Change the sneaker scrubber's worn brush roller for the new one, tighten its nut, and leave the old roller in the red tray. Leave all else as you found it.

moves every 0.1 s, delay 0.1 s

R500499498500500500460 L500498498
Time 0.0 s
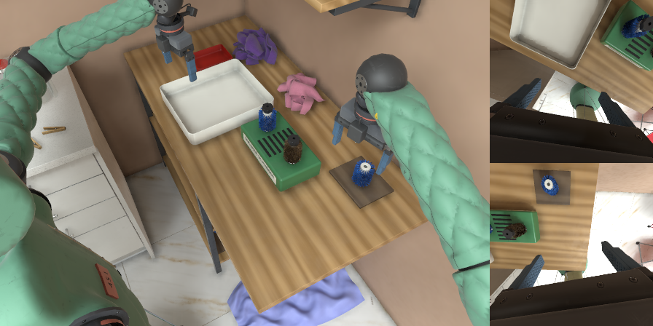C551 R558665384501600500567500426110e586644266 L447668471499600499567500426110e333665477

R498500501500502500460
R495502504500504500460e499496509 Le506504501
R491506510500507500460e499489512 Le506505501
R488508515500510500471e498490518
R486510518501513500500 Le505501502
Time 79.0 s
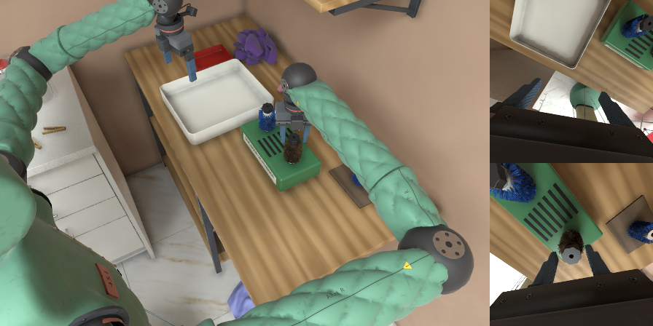C551 R529704433501600501600499497052e574652315 L447668471499600499567500426110e333665478

hold
R500499499500506500500
R500499499500523500500
R500499498500539500500
R499499498500546500500
R499498498500548500500
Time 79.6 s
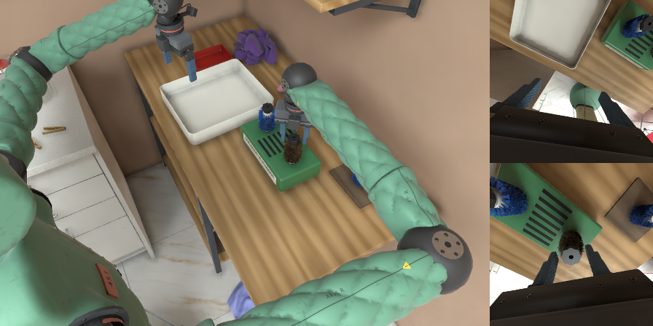C551 R529704433501600500591499459052e574654315 L447668471499600499567500426110e333665478

R500498499500547500500
R500499499500548500500
R500499498500548500500
R499499498500548500500
R499498499500547500500
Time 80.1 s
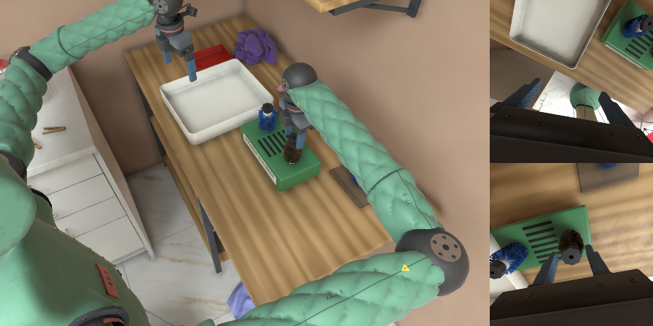C551 R528704432500600499528499404052e574656315 L447668472499600499567500426110e333665478

R500498499500547500500
R500499499500547500500
R500499498500548500500
R500499498500548500500
R500498498500547500500
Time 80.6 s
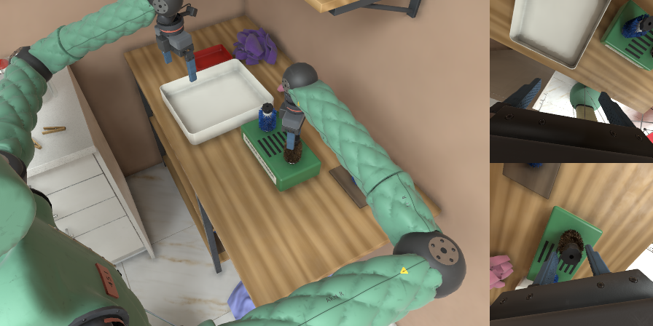C551 R528704433499600499446498416052e574659315 L447668471499600499567500426110e333665478

R499498499500547500500
R499498499500548500500
R500499499500547500500
R500499499500544500500
R500499498500528500500
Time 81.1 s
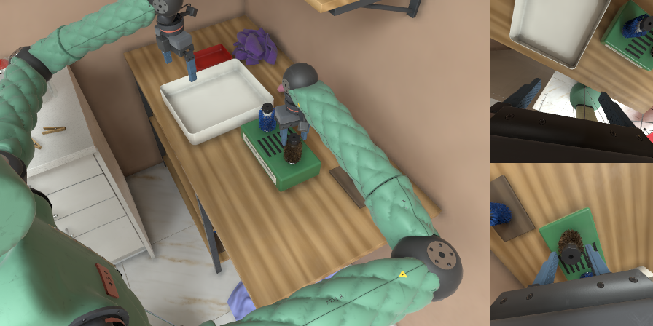C551 R528704433498600499401498487052e573662315 L447668471499600499567500426110e333665478

R500499498500510500500
hold
R500498499
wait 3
R500498499500500500497
hold
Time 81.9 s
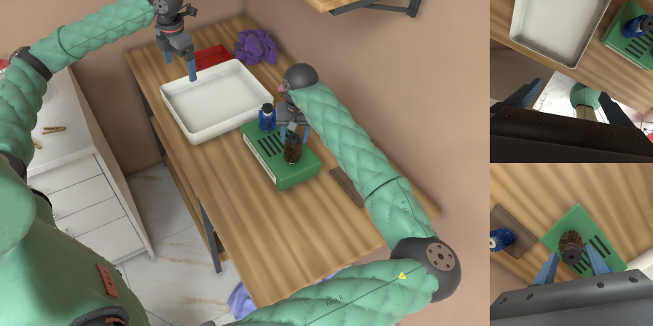C551 R528704433498600499400498503052e573662315 L447668471499600499567500426110e333665478

hold
R499499498500500500497
R499499498500500500497
R500499498500500500497
R500498499500500500497
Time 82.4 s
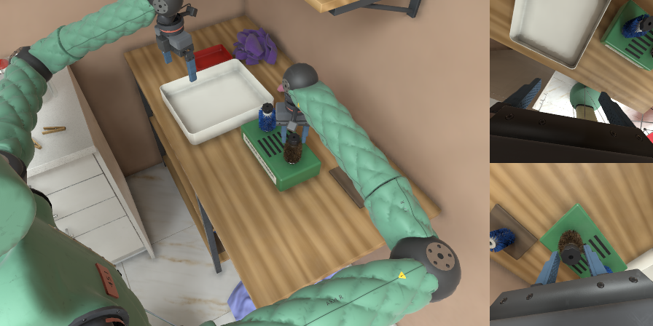C551 R528704433498600499400498503045e573662315 L447668471499600499567500426110e333665478

R500498499500500500497
R500498499500500500497
R500499498500500500497
R500499498501500500497
R500498498501500500497
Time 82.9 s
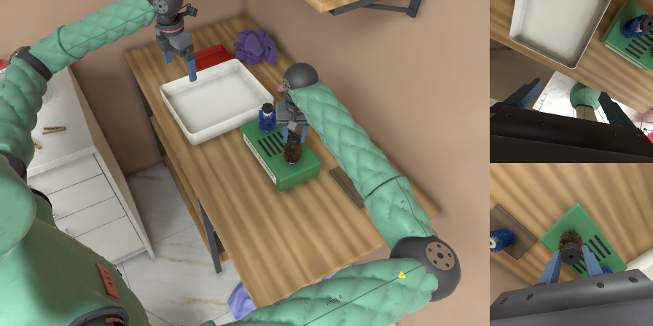C551 R528704433498600499400498503037e573662315 L447668471499600499567500426110e333665478

R500498499500500500497
R500498499500500500497
R499498499500500500497
R499498499500500500497
R499498499500500500497
R500498499500500500497
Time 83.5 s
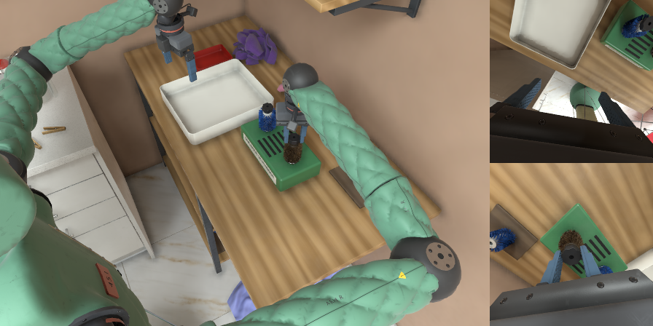C551 R528704433498600499400498503034e573662315 L447668472499600499567500426110e333665478

R500498498500500500497
hold
hold
R500498499500500500497
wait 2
R500498499501490500500
R500498499501471500500
R500498499500458500500
R500498499500453500500
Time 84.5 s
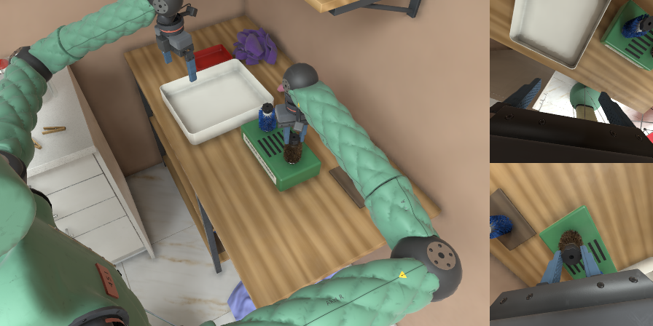C551 R528704433499600499403498477034e573661315 L447668471499600499567500426110e333665478

R499498498501451500500
R499498498501452500500
R499498498500452500500
R500498499500452500500
R500498499500452500500
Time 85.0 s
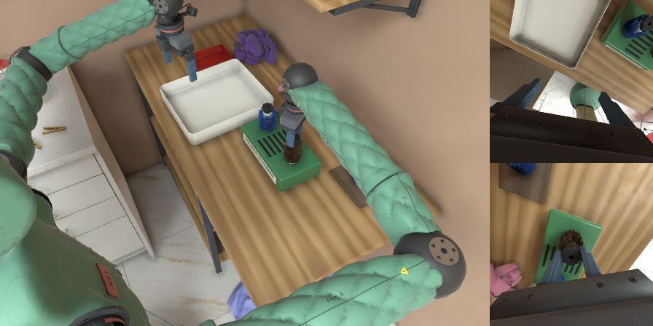C551 R528704433500600499455499411034e574658315 L447668472499600499567500426110e333665478

R500498499500452500500
R500499498500452500500
R500499498500452500500
R500498498501451500500
R500498499500453501500
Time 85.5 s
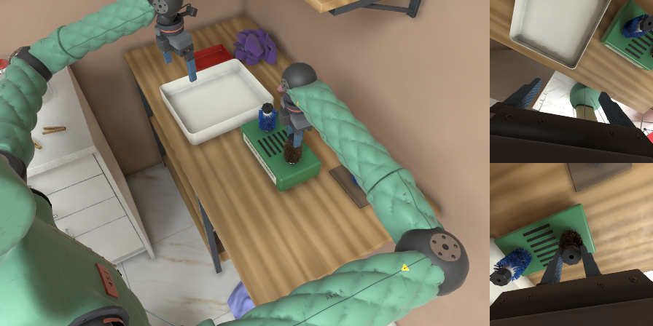C551 R528704433501600499548499412034e574655315 L447668472499600499567500426110e333665478

R500498498500452500500
R500498498500452500500
R500499498500453500500
R500499499500453500500
R500498499500462500500
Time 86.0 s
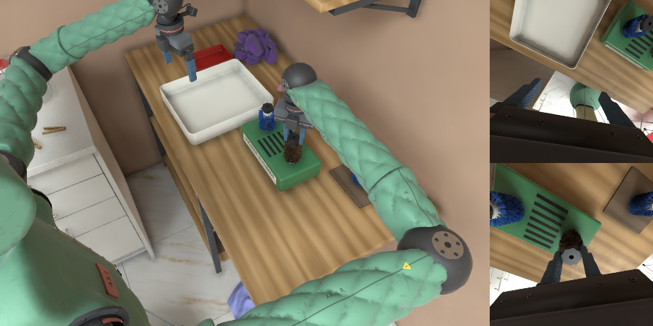C551 R529704433501600500596499471034e574653315 L447668471499600499567500426110e333665478

R500498498500481500500
hold
hold
R500497498500500500500
R500496498
hold
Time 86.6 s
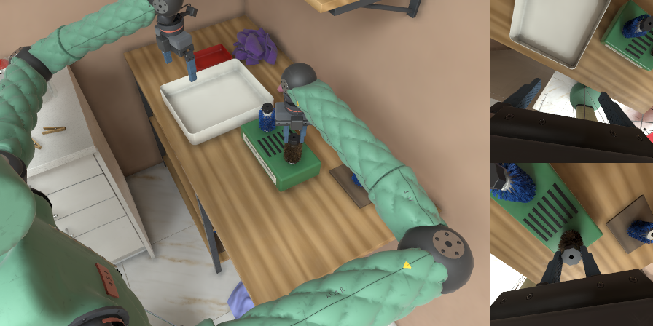C551 R529704433501600500600499497034e574652315 L447668472499600499567500426110e333665478

hold
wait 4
R500497499
hold
hold
R500498498
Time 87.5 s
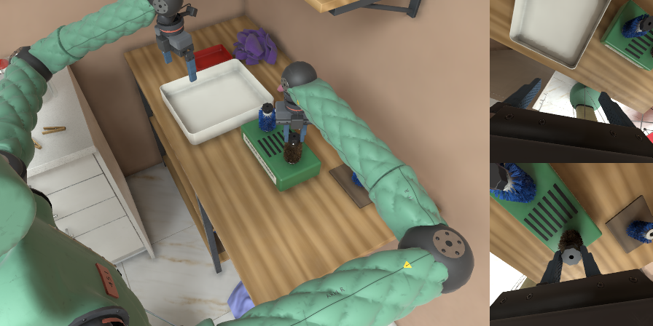C551 R529703433501600500600499497034e574652315 L447668471499600499567500426110e333665478

hold
R499497499
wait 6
R500492498501500500490
R501485498501500500490
R503478496500501500490
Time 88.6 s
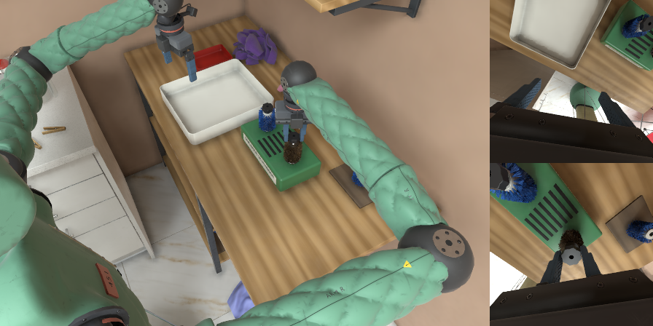C551 R529701433501600501600499497034e574651315 L447668472499600499567500426110e333665478

R505474491500502500500
R511476482500504501500
R517480474500505501500
R521484468500507500500
R521488465500507500500
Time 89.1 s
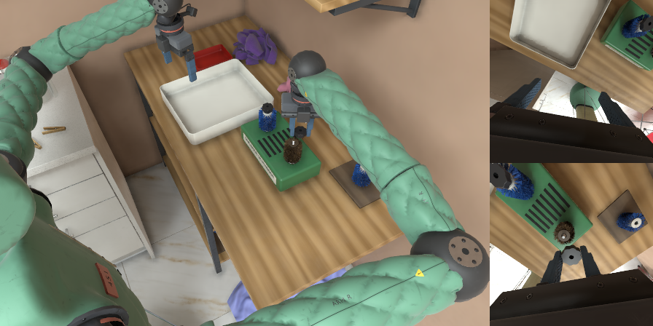C551 R534690425500600501600500491034e579646305 L447668471499600499567500426110e333665478

R521490464500507500500
R520491466500507500500
R520490468500507500500
R519489469500507500500
R519488468500507500500
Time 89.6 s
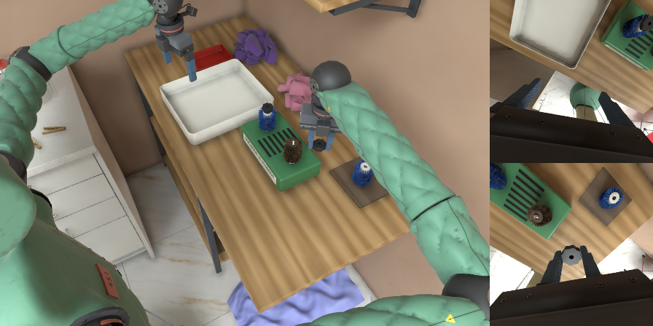C551 R543686409501600501598499479034e583645289 L447668471499600499567500426110e333665478

R519486467499507500500
R519485467499507500500
R518485467500507500500
R519485467500507500500e503494470
R519484467500506501500
